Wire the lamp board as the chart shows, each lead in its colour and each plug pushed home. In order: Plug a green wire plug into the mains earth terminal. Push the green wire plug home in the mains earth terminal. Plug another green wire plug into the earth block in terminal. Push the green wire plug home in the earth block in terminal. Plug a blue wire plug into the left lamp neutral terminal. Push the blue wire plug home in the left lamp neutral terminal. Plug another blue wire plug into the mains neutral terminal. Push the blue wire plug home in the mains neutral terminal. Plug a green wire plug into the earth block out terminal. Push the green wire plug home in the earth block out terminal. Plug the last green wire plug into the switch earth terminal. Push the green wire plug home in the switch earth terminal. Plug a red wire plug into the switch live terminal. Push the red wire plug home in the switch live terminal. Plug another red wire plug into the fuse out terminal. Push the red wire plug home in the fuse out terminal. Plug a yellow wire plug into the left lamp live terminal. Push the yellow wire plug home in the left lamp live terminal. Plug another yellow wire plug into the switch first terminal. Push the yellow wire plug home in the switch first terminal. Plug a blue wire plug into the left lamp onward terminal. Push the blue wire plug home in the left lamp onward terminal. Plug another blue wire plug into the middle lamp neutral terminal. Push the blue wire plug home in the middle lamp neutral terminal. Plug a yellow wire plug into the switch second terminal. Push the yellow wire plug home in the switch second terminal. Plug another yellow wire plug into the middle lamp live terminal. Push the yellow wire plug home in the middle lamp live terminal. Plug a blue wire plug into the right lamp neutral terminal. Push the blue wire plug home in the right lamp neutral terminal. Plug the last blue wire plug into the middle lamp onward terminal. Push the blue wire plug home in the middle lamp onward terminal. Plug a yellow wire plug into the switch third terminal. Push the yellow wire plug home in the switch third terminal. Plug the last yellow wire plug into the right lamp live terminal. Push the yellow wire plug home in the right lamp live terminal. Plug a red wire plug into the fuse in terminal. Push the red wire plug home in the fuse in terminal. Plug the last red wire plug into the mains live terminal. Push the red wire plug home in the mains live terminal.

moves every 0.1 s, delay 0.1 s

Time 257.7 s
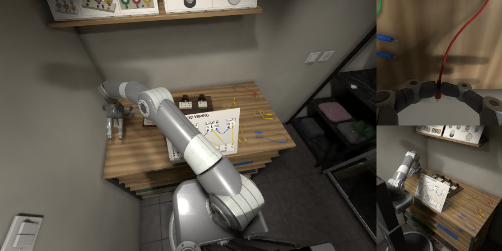C555 R387698395481598499506500400003t500485657i530628654m500512659r470625656e474594339 E491555

R518448499499520497500
R517447498499521498500e507461482
R517448498499522498500e506464480
R518448498498523497500
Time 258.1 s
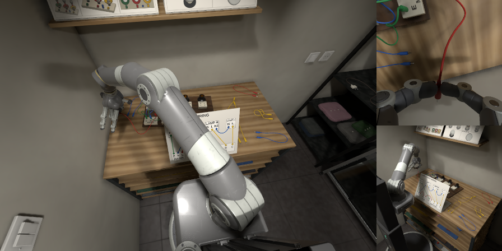C555 R396672395484599505471501404003t500485657i530628654m500512659r470626656e481569331 E491555

R518448499498523497500
R518448499499523498500
R519448499499523498500
R519447499498523498500
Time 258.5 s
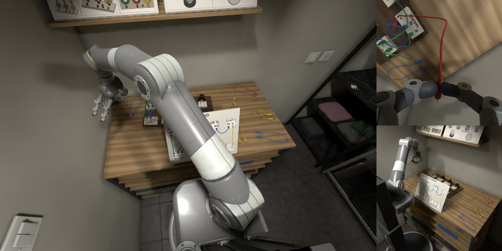C555 R404652394488599508443500418003t500485657i530628654m500512659r470626656e484560325 E491555

R517447500498522498500
R517447500498521498500
R517447499498520498500
R518450499498518498500
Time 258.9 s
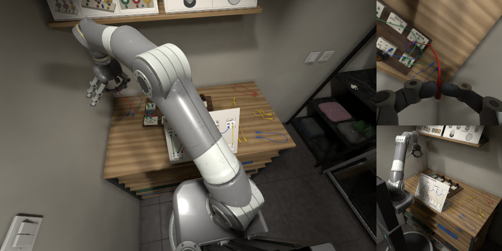C555 R413626394493599509417500444003t500485657i530628654m500512659r470626656e488550318 E491555

R519454496498515499500
R520459493498514499500
R519470491496517498500
R516482490493522497500
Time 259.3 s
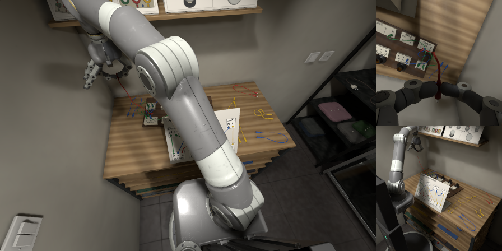C555 R421608393496600508407499463003t500485657i530628654m500512659r470626656e491546315 E491555

R512492491491525497500
R511497491490526498500
R511499490490527500500
R512499491491527501500
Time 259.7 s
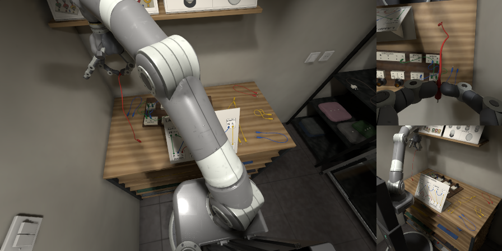C555 R427603388500600498400500499003t500485657i530628654m500512659r470626656e492547315 E491555

R513499489491525502500
R514500489492523502500
R509499493495514501500
R503499497
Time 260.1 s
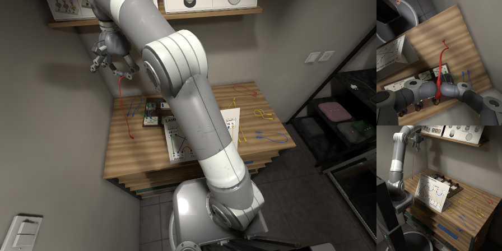C555 R433603383493599485409500540003t500485657i530628654m500512659r470626656e496543314 E491555

R499500500499500500500
hold
R501500500
hold
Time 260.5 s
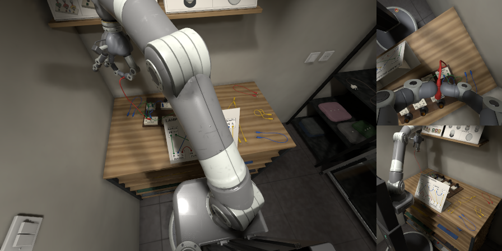C555 R433602383493598484409500542003t500485657i530628654m500512659r470626656e496543314 E491555

hold
hold
hold
hold
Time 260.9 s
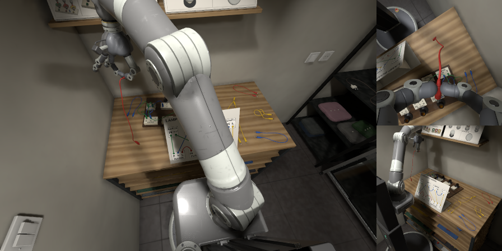C555 R433603383493598484409500541003t500485657i530628654m500512659r470626656e496543314 E491555

hold
hold
hold
hold
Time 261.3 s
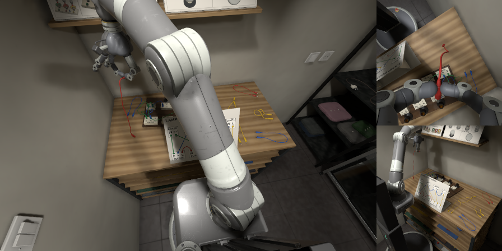C555 R433603383493598484409500541003t500485657i530628654m500512659r470626656e496543314 E491555

hold
hold
hold
hold
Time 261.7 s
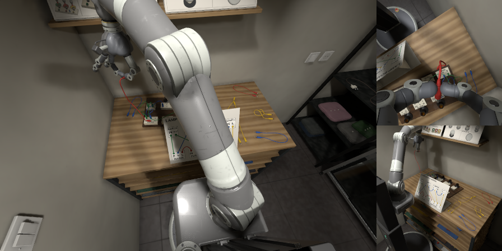C555 R433603383493598484409500541003t500485657i530628654m500512659r470626656e496543314 E491555

hold
hold
hold
hold
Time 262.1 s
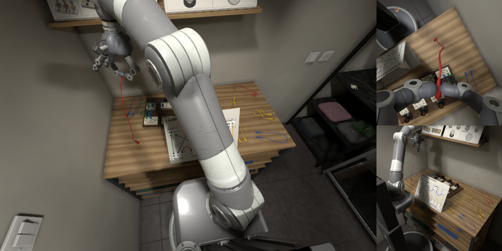C555 R433603383493598484409500541003t500485657i530628654m500512659r470626656e496543314 E491555

hold
hold
hold
hold
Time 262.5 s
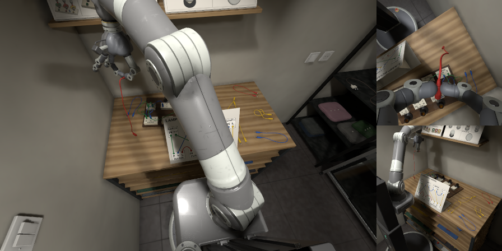C555 R433603383493598484409500541003t500485657i530628654m500512659r470626656e496543314 E491555

hold
hold
hold
hold
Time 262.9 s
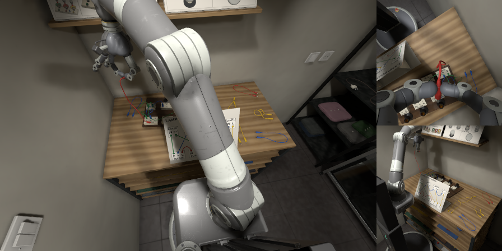C555 R433603383493598484409500541003t500485657i530628654m500512659r470626656e496543314 E491555

hold
hold
hold
hold
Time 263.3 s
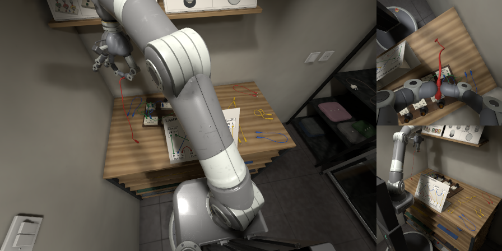C555 R433603383493598484409500541003t500485657i530628654m500512659r470626656e496543314 E491555

hold
hold
hold
hold
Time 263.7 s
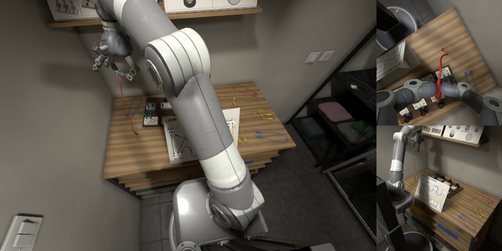C555 R433603383493598484409500541003t500485657i530628654m500512659r470626656e496543314 E491555

hold
hold
hold
hold
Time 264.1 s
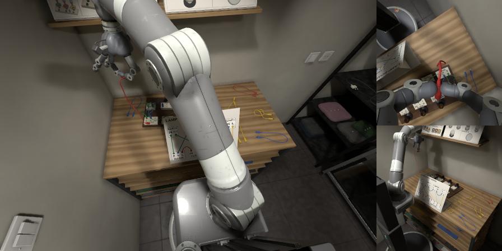C555 R433603383493598484409500541003t500485657i530628654m500512659r470626656e496543314 E491555

hold
hold
hold
hold
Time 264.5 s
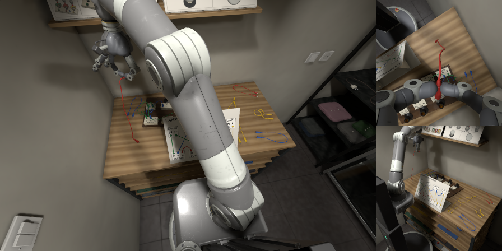C555 R433603383493598484409500541003t500485657i530628654m500512659r470626656e496543314 E491555

hold
hold
hold
hold
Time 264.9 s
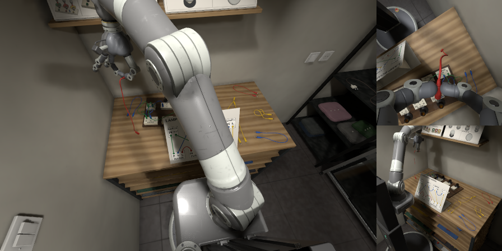C555 R433603383493598484409500541003t500485657i530628654m500512659r470626656e496543314 E491555

hold
hold
hold
hold
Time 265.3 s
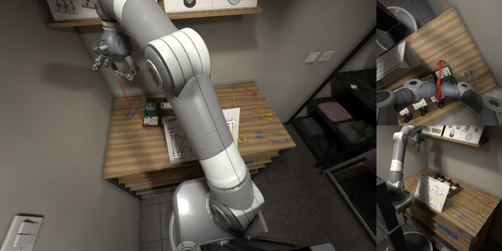C555 R433603383493598484409500541003t500485657i530628654m500512659r470626656e496543314 E491555

hold
hold
hold
hold
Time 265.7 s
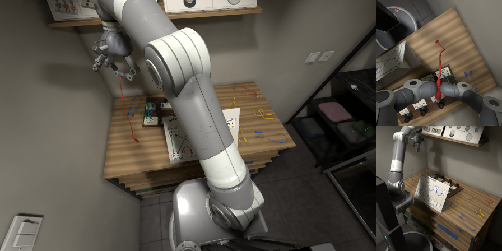C555 R433603383493598484409500541003t500485657i530628654m500512659r470626656e496543314 E491555

hold
hold
hold
hold
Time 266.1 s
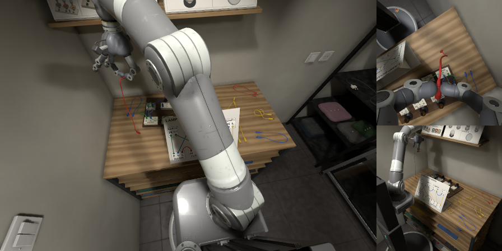C555 R433603383493598484409500541003t500485657i530628654m500512659r470626656e496543314 E491555

hold
hold
hold
hold
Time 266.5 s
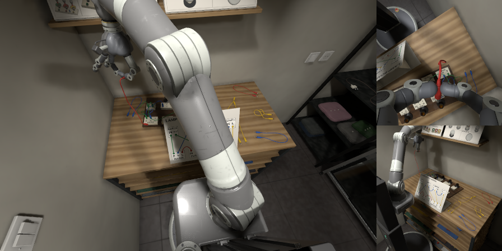C555 R433603383493598484409500541003t500485657i530628654m500512659r470626656e496543314 E491555

hold
hold
hold
hold
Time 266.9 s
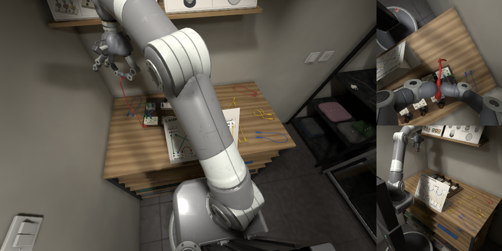C555 R433603383493598484409500541003t500485657i530628654m500512659r470626656e496543314 E491555

hold
hold
hold
hold
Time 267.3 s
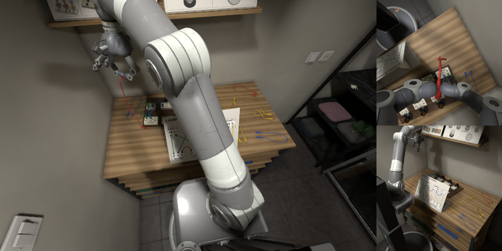C555 R433603383493598484409500541003t500485657i530628654m500512659r470626656e496543314 E491555

hold
hold
hold
hold
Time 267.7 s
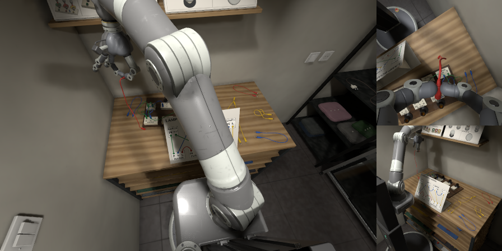C555 R433603383493598484409500541003t500485657i530628654m500512659r470626656e496543314 E491555

hold
hold
hold
hold
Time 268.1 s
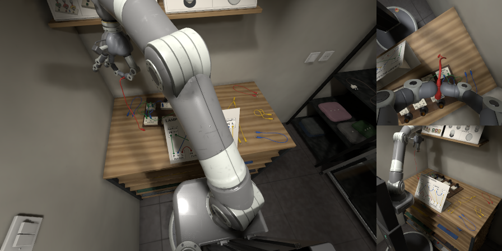C555 R433603383493598484409500541003t500485657i530628654m500512659r470626656e496543314 E491555

hold
hold
hold
hold
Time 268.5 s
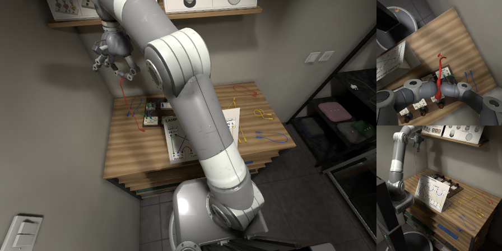C555 R433603383493598484409500541003t500485657i530628654m500512659r470626656e496543314 E491555

hold
hold
hold
hold
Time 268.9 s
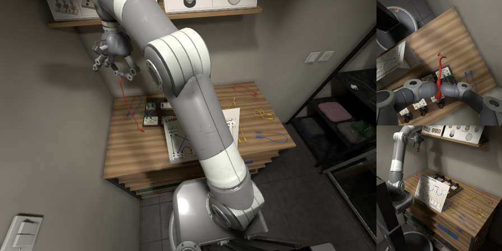C555 R433603383493598484409500541003t500485657i530628654m500512659r470626656e496543314 E491555

hold
hold
hold
hold
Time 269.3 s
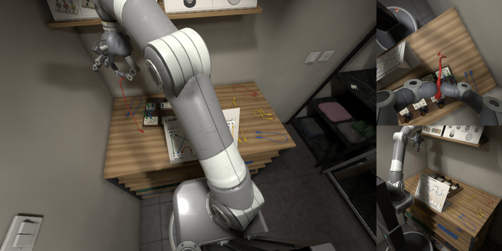C555 R433603383493598484409500541003t500485657i530628654m500512659r470626656e496543314 E491555

hold
hold
hold
hold
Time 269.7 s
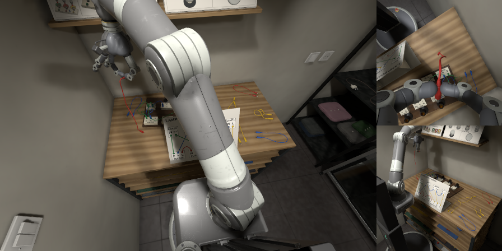C555 R433603383493598484409500541003t500485657i530628654m500512659r470626656e496543314 E491555

hold
hold
hold
R499501499
R495508492
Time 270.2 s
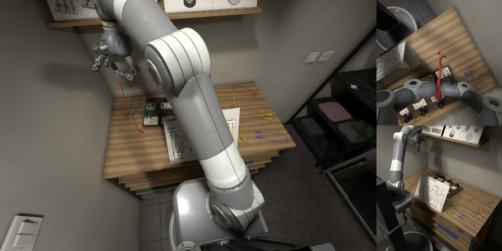C555 R433603383493598484409500541003t500485657i530628654m500512659r470626656e496543314 E491555

R490516485
R487521480
R488525480
R492527486e496496490
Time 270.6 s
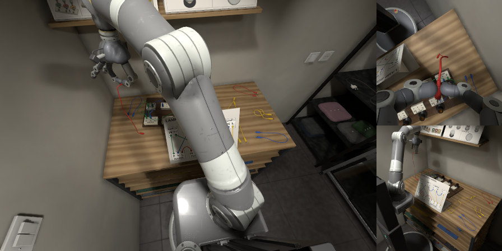C555 R429610376493598484409501541003t500485657i530628654m500512659r470626656e496541310 E491555

R496528493
R499534498
R503539503
R506534507499501501500
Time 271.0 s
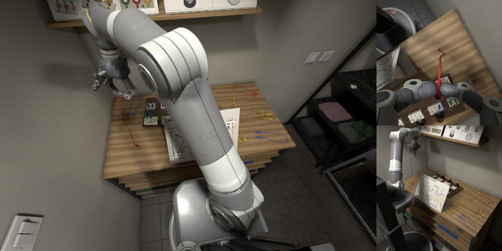C555 R427625373493598484409501541003t500485657i530628654m500512659r470626656e494542309 E491555

R510527510498501502500
R519525517496503503500
R526525525493505505500
R531526533491506507500
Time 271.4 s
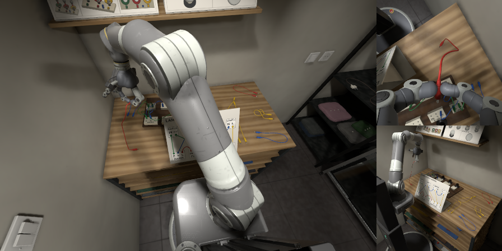C555 R432636378491598480410500543003t500485657i530628654m500512659r470626656e495544314 E491555

R534527537489507508500
R536529534488508509500
R538532530487508510500
R542532526487508510500
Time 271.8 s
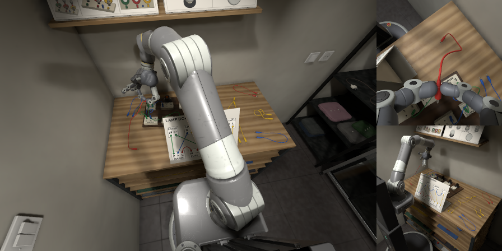C555 R446648392477591466415498553003t500485657i530628654m500512659r470626656e501553330 E491555

R544532523487509511500
R545532519488509512500e531532534
R546534517488508512500e533536532
R545535515489508512500e535539530
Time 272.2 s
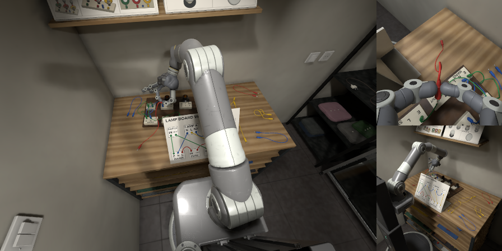C555 R467664403456576452424496564003t500485657i530628654m500512659r470626656e517571351 E491555

R544537514490508511500
R540540510491507510500
R534543507493506509500
R524544504495504506500
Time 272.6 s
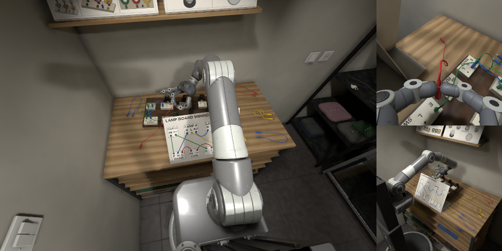C555 R485681409439560448432495573003t500485657i530628654m500512659r470626656e532591361 E491555

R514541502497502504500
R506534501
R502526500
R500514500
